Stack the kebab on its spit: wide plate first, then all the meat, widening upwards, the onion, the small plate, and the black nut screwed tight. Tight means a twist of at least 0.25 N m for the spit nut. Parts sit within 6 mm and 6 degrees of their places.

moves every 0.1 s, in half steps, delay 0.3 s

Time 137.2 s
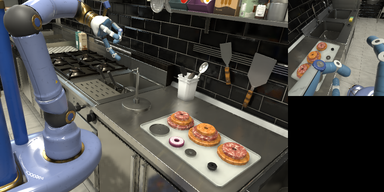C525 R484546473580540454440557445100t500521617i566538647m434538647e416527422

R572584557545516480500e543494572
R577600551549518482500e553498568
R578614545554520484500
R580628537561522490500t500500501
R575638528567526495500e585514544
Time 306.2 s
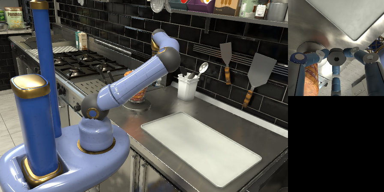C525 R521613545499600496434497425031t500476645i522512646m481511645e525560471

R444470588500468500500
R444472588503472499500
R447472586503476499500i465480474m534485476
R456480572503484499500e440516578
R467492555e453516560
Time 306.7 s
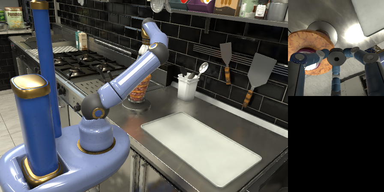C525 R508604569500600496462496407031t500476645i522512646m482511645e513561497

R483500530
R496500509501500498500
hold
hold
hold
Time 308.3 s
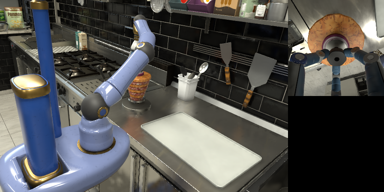C525 R500604584501600497472497404031t500477645i522513646m482511645e505565510

R498508499
hold
hold
hold
R500500500502542501500
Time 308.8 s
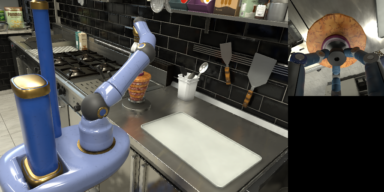C525 R500607584501600497471497404031t500477645i522513646m482511645e506566509

R500500500502586501500
R503500499500606500500e495490496
R503500499500608500500
R503500499500608500500
R503500499500608500500e493490497
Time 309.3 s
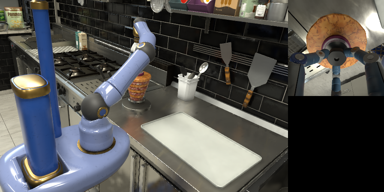C525 R499607584500600497437498423031t500476645i522512646m482511645e505564509

R504500497500608500500
R502500496500608500500
R502500496500608500500e495488493
R502500496500608500500
R502500496500608500500t501525487i464480473
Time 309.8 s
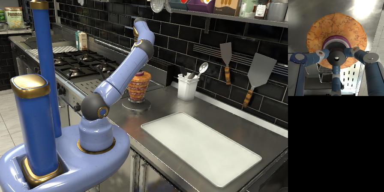C525 R496607584497600498400497500031t500477645i522513646m482511645e503562508

R502500496500606500500
R502500496500606500500e494488495
R499500497500608500500
R499502497501608498500
R499502497500608500500
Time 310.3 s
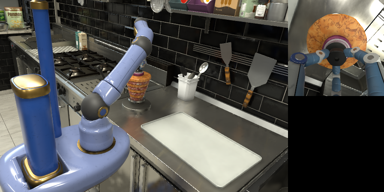C525 R494607586497600501452497588031t500477645i522513646m482511645e500557507

R499502497500608500500e490490497
R501502498500606500500t501524488m533485478
R499502497500606500500
R498502499498608499500
R498502499498608499500
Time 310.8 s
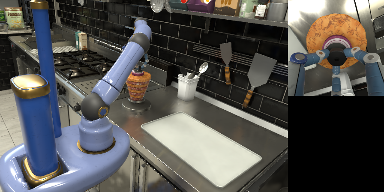C525 R496607589499600504547497588031t500477645i522513646m482511645e497554505

R498500499500608500500e489492499
R498500499500608500500
R497500501500608500500
R497502501500606500500
R499502502500608500500
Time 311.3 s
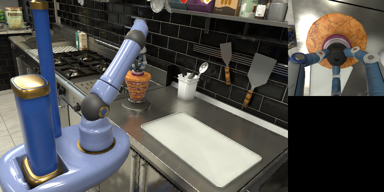C525 R498607589502600502599498510031t500477645i522513646m482511645e493551505

R499502502500608500500
R501502503500608500500e489496504
R501502503500606500500
R501502503500600500500
R501502503500564500500
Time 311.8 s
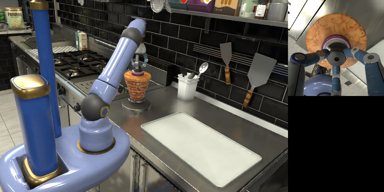C525 R500607587503600500564498423031t500477645i522513646m482511645e488549505

R502500501500524500500
hold
hold
R500502500t501513495i479489489m518493491
Rt500499500i499500500m501500500
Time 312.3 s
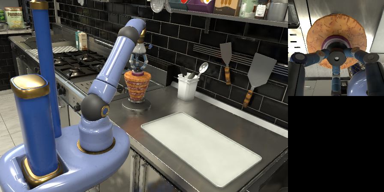C525 R500607585502600498511498401031t500477645i522513646m482511645e486548506

R500500500500498500500i501500500m499500500
Rt500499500i501500500m499501500
R500500500500496500500t500499500i501500500m499501500
R500500500500488500500t500498500i501501500m499501500
R501502498500452500500t500497500i502501500m498501500
R501502498500412500500t500499500
R504500497500390500500i500500499m500501500e523508498
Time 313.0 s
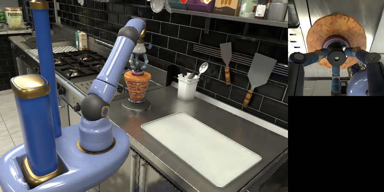C525 R500607586503600498514498401037t500474646i525514646m479512646e486548506

R504498497500386500500m499501500
R504498497500386500500t500499500i500500501m497502500
R501500498500386500500i501500501
R501500498500384500500t500498501i501501501
R502500501500386500500t500498501m498501501e521514503
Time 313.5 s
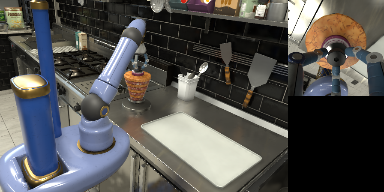C525 R500607588503600501583497444040t500472646i525515645m477514646e490549505

R502500501500386500500
R502500501498386499500t500499500
R502498501498384499500
R501500503499386502500e520518505
R502500501499386502500
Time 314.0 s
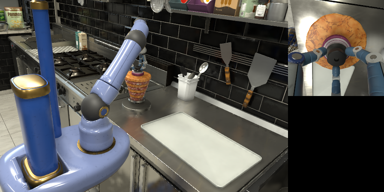C525 R498607590502600503590497544045t500470646i526515647m474516647e495552505

R500500500500386500500
R497500501500386500500e513516504
R498500499500386500500
R500500500500386500500
R498500499500384500500e513518504
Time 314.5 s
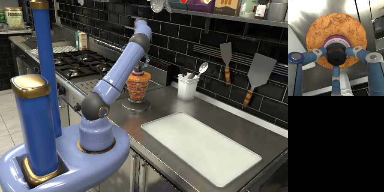C525 R494607588498600503506497600045t500469646i526516647m473516647e499556506

R497500501500384500500
R500500500500386500500
R500498500501386498500
R500500500500386500500e513516506
R500502500500386500500
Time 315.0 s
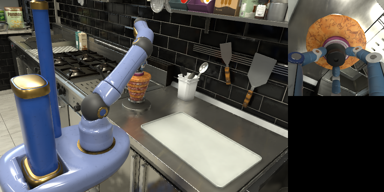C525 R494607585496600500417497555045t500469646i526516647m473516647e502560507

R500500500500386500500
R499498497501386498500e509516504
R498498499500386500500
R500500500500386500500
R500500500500392500500
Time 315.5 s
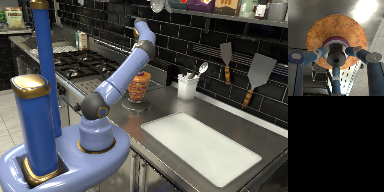C525 R498607583498600497410497456045t500469646i526516647m473516647e505564508

R500500500500432500500
R500500500500474500500
hold
hold
Rt500502500i498498500m503498500
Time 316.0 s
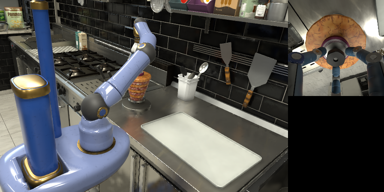C525 R500607584501600497471497404045t500469646i526516647m473516647e506566509

R500500500500502500500t500504500i496497500m505497500
Rt500504500i496497500
R500500500500502500500t500504500i495497500m505497500
R500500500500502500500t500504501i498499500m505497500
R500500500500510500500t500504500i500500499m501499499e504504500
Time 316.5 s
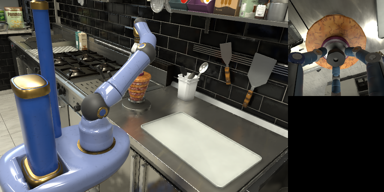C525 R500607584501600497471497404039t500472646i524514647m477514647e506566509

R500500500500548500500t500506498i491495496m509494496e503500499
R503500499500590500500t500516492i477487488m522486487
R503500499500610500500t500523488i470483482m529481481
R500500500500614500500t500525487i468481479m532480478e491488496
R500500500500616500500t500527485i466480476m534479475
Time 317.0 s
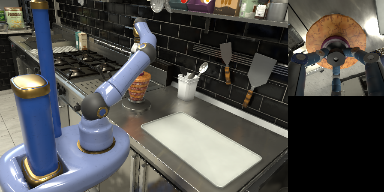C525 R499607584500600497449497414033t500476647i522513646m479513647e506565509

R500500500500616500500t500528483i465479474m535478473
R501500498500616500500e493488497
R501500498500614500500t500528484
R503500499500614500500
R503500499500616500500
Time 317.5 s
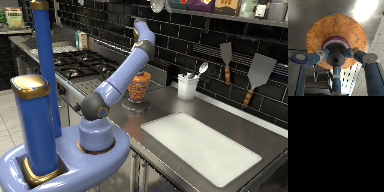C525 R496607583497600498400497500031t500477646i520512646m481513646e503561507

R501500498500616500500m534477474e492488498
R500500500500614500500
R500500500500614500500
R500500500500614500500
R500498500500614500500
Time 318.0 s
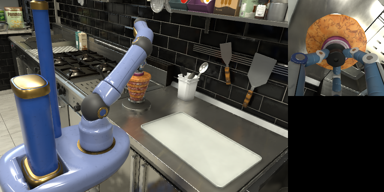C525 R494608586497600501450497587031t500477645i520512646m481513646e501558506

R500498500500616500500e487490498
R498498499500614500500m533476474
R500498500500614500500
R500498500500614500500
R500498500500616500500e487490500
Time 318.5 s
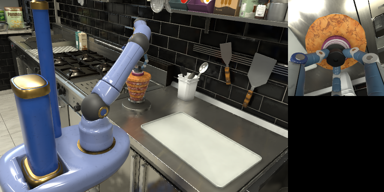C525 R495608589499600503541497591031t500476646i520512646m481513646e497555506

R498498499500614500500
R498498499500614500500i467479475
R498498499500616500500
R498498499500614500500e487492498
R498498499500614500500
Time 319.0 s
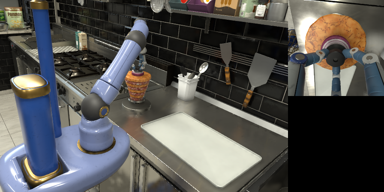C525 R499608590503600502600497500031t500476646i520512646m480512646e492551506

R500498500500614500500
R500498500501614498500
R500500500501606498500
R500500500500570500500
hold
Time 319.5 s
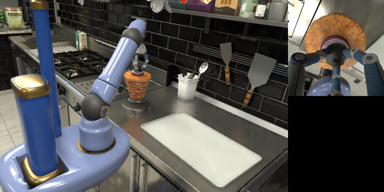C525 R501608587503600498550497414031t500476646i520512646m481512646e488549506

hold
hold
R502498501t500515493i482488490m519486489
Rt500499500i499500500m501500500
Ri501500500m499500500
R502498501500498500500t500499500i501501500m499501500
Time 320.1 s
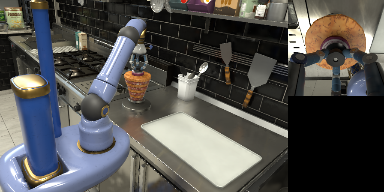C525 R501608585502600497512497401031t500476646i520512646m480512646e486548506

R500500500t500499500i501500500
R500500500500490500500t500498500i502501500m499500500
R500500500500452500500t500496499i503501499m498501499e512506494
R498500499500410500500t500498499
R501500498500390500500
R501500498500386500500t500500501i502501501m497501500
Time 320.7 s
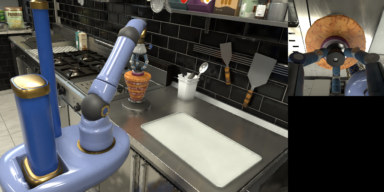C525 R501607586503600498526497404039t500472646i523514646m477514647e487549506

R500500500500384500500t500499501i502501501e521510497
R499500502502384501500
R502498501500386500500
R500500500500386500500i501500500
R500500500499386502500
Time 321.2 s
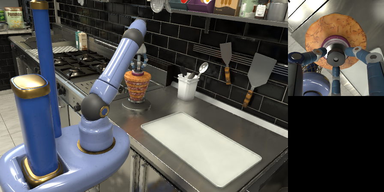C525 R500608589503600501596497473044t500470646i526515646m474515646e492551505

R500500500499386502500t500499500e521516503
R503500499500386500500
R503500499500386500500
R501500498500386500500
R498500499500386500500e516516503
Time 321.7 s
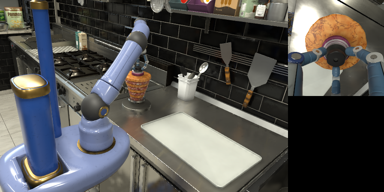C525 R496608590500600503572497570046t500469646i527515646m473515646e496553506

R498500499500386500500
R500500500500386500500
R497500501500384500500
R498500499500386500500e515518505
R500498500500386500500
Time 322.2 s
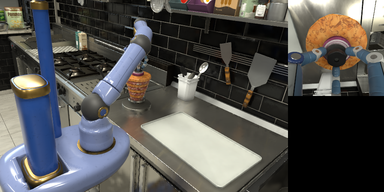C525 R494608587497600502476497597046t500469646i527515646m473515646e500557506

R502498501500386500500
R500498500501386498500
R500500500501386498500e513516504
R501500498500386500500
R500500500500386500500
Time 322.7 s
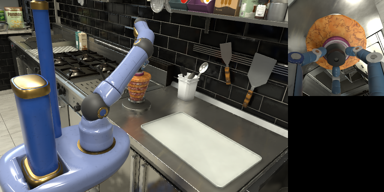C525 R495607584497600499404497527046t500469646i527515646m473515646e503561507

R498500499500386500500
R498500499500386500500e510516507
R500502500500386500500
R500500500501392498500
R500500500501432498500
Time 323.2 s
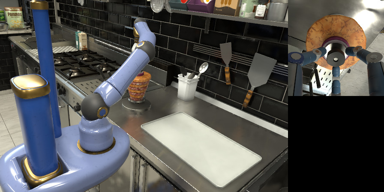C525 R498607583499600497421497438046t500469646i527515646m473515646e505564508

R500498500500474500500
hold
hold
R498500499500502500500t500502500i498499500m502499500
Rt500504500i496498500m504498500
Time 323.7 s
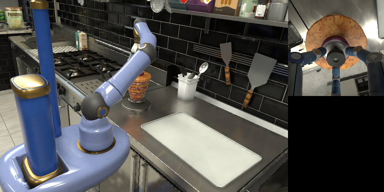C525 R500608584501600497472497404046t500469646i527515646m473515646e506566509

R501498498500502500500
R501498498500504500500t500504500i496498500m503498500
Rt500501500i496498500m503498500
R500500500500510500500t500499500i496498500m503498500
R500500500500548500500i501500500m504498500e500502500
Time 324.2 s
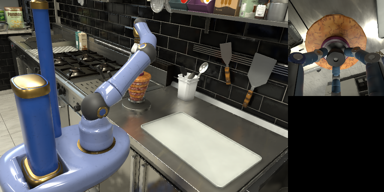C525 R500607584501600497471497404038t500472646i523513646m477513646e506566509

R500500500500588500500t500511496i487492494m513492494
R500500500500610500500t500523490i473485483m526484484
R500500500500614500500t500529484i463480473m534478473
R500500500500616500500t500528485i464481474m533478474e493488497
R502498501500614500500m532478475
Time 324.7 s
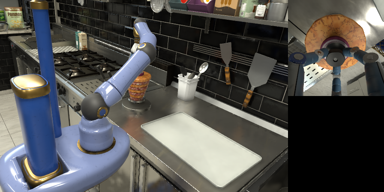C525 R498608583499600497426497433032t500475645i521511646m481514646e506564508

R502498501500614500500t500527486i465481475
R503498499500616500500m531477475e491486496
R503498499500616500500
R503498499500614500500
R503498499500614500500e488488497
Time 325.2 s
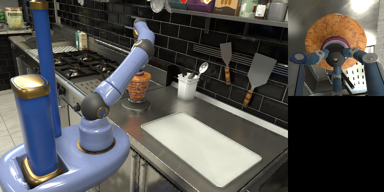C525 R495608584497600499405497531031t500476645i521511646m482514645e503561507

R503498499500616500500
R501498498500616500500
R501498498500614500500
R501500498500614500500e490488497
R502500496500614500500
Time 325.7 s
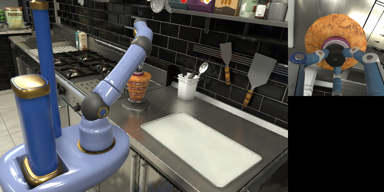C525 R494608587498600502479497598031t500476645i521511646m482514645e500557506

R502500496500616500500
R501498498500616500500i465481475m530476476
R501498498500616500500e486490497
R499498497500614500500
R499498497500614500500
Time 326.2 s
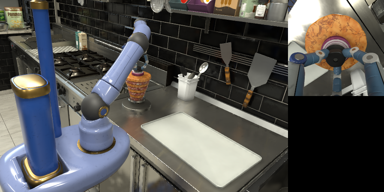C525 R496608590500600503574498567031t500476645i521511646m482514645e496553506

R499498497500616500500
R498500499500614500500e487492500
R498500499500614500500
R498498499500614500500
R498498499498614499500
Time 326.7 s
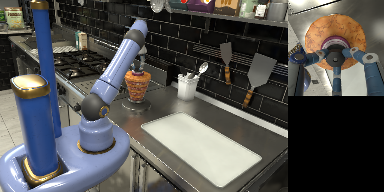C525 R500608590503600502598498479031t500476645i520511646m482514645e492551506

R498498499498614499500
R498498499500608500500e488494501
R498498499501570498500
hold
R499498502500504500500t500525487i467483478m527477479
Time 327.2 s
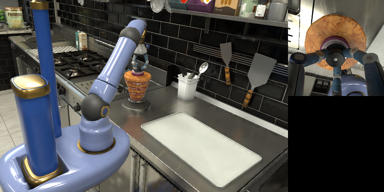C525 R501608586502600498523497403031t500476645i520511646m482514645e487549506

Rt500520490i472486483m522479484
Rt500523489i469484480m525477481
Rt500519491i475486485m523483485
R500498500500498500500t500507497i491495496m508494496
Rt500499500i501500500m500501500
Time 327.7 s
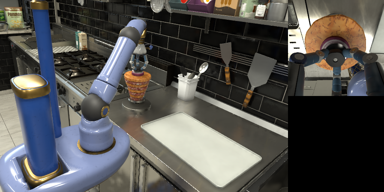C525 R501608585502600498511497401031t500476645i520512646m481513646e487548506

R497500501500498500500t500499500m500501500
R497500501500498500500t500499500i501500500m499501500
R499500502500496500500t500498500i501500500m498500500
R500500500500490500500t500497500i501500500m498500500
R500500500500452500500t500498500
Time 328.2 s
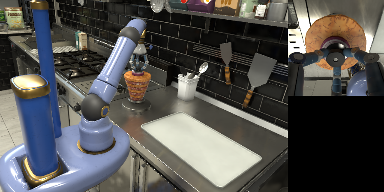C525 R501608585502600498512497401036t500474645i523513646m480515646e487549506

R500498500500412500500t500501500
R500500500500390500500i500500499
R500500500500386500500t500501500i502501500m498501500e521508499
R501500498500384500500i502501500m498501500
R503500499500386500500
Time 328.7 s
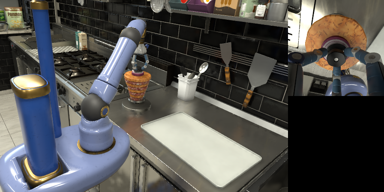C525 R501608588503600499562497421039t500473645i524514646m477515646e489549506

R500500500500386500500t500498500i501501500m498500500
R500500500500386500500e519514502
R500500500499386502500t500498501
R500500500499386502500t500498501i501500500m499500500
R500500500500386500500m499500500
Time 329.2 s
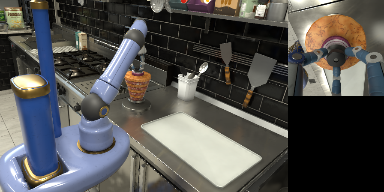C525 R498608590503600503599497515043t500471645i526515646m475516646e493552506

R501500498500386500500e521512499
R501500498500386500500
R503500499500386500500
R498498499500386500500
R498498499500386500500e515518505
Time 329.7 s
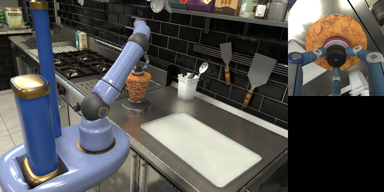C525 R495608589499600503537497593045t500470646i527515646m474516646e498555506

R500500500500386500500
R502502501500386500500
R500500500500386500500
R500500500500386500500e513518504
R500500500500386500500
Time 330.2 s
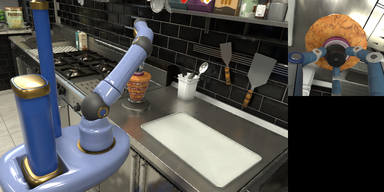C525 R494608586496600501438497578045t500470646i527515646m474516646e502559506

R500500500500386500500
R498500499501384498500e511516505
R498500499501386498500
R500500500500386500500
R500500500500386500500
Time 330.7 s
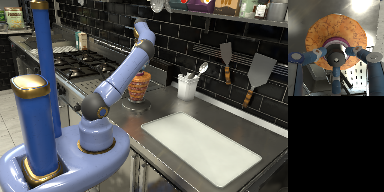C525 R496608583497600498401497485045t500470646i527515646m474516646e505563508

R501500498500386500500e509516504
R501498498500394500500
R501498498500432500500
R500498500500474500500
R500500500
